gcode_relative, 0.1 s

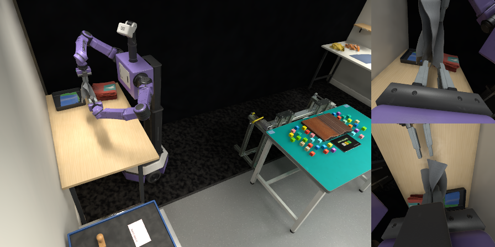R 417 -39 1184, 0 0 -100, 100 -9 0, 7. L 416 48 1081, -8 -99 -14, -100 9 0, 26. Base. Camera 761 1651 2219, -47 -60 -65, -83 56 8

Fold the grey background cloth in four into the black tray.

T1 G91 G1 X0.0 Y0.0 Z0.0 A0.0 B0.0 C0.0 S5.1
T2 G91 G1 X-0.5 Y-6.0 Z-0.5
